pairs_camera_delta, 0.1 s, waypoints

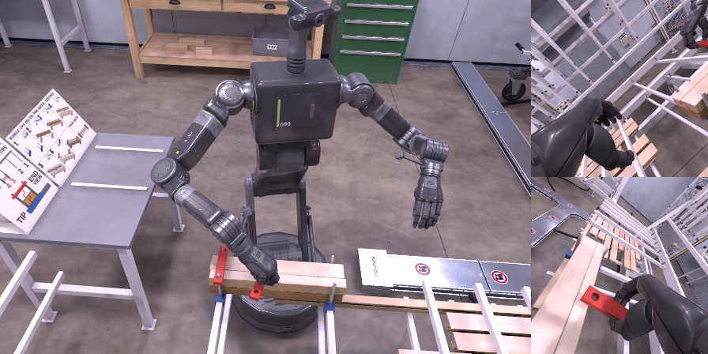R -8 301 1192, -3 75 66, 93 26 -25, 23, tips 15 27 124, 24 64 126, 6 65 125, -10 42 56, -22 42 51. L 472 130 1249, -11 92 37, 26 -33 91, 60, tips 15 -9 124, 21 -84 125, 4 -84 125, -12 -85 122, -27 -87 109. Base. Camera 1261, 2 -75 -66

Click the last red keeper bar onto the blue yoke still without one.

R: position x=-1 y=+1 z=+0 rotation rx=+0.0 ry=+0.4 rz=-0.2 grip=-15 thumb thumb_x=+2 thumb_y=+21 thumb_z=-7 index index_x=-2 index_y=-13 index_z=-4 middle middle_x=+0 middle_y=-8 middle_z=-4 ring ring_x=+0 ring_y=-1 ring_z=+1 little little_x=+1 little_y=+0 little_z=+0 | L: position x=-1 y=+1 z=-1 rotation rx=+0.0 ry=+0.1 rz=-0.2 | base forward=-14 left=+37 turn_left=+5.7
